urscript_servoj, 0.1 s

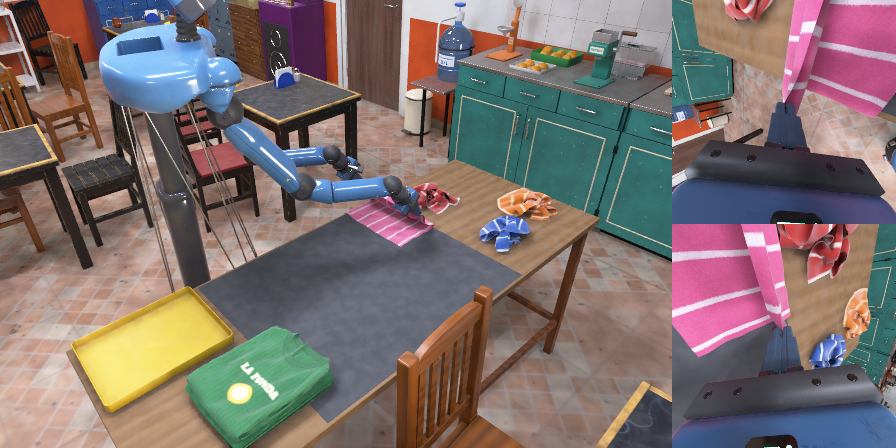R joints 13 31 60 24 -58 51, 736 -292 910, 61 21 -77, 73 24 64, 2. L joints -31 20 78 -31 -73 143, 626 11 921, 61 20 -77, -72 -25 -64, 2. Torso joints 744. Base. Camera -120 -1742 1981, 28 78 -56, 93 -36 -3
servoj([0.2331, 0.5383, 1.0444, 0.4206, -1.0103, 0.8902]) # right
rq_move(250) # right
servoj([-0.5468, 0.3546, 1.3694, -0.5390, -1.2725, 2.4912]) # left
rq_move(250) # left
set_torso([0.744])
set_base([0.000, 0.000, 0.0000])

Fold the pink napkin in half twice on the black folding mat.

servoj([0.2458, 0.5150, 1.0516, 0.3940, -1.0204, 0.8788]) # right
rq_move(246) # right
servoj([-0.5661, 0.3286, 1.3625, -0.5320, -1.2950, 2.5138]) # left
rq_move(255) # left
set_base([0.000, 0.000, 0.0006])
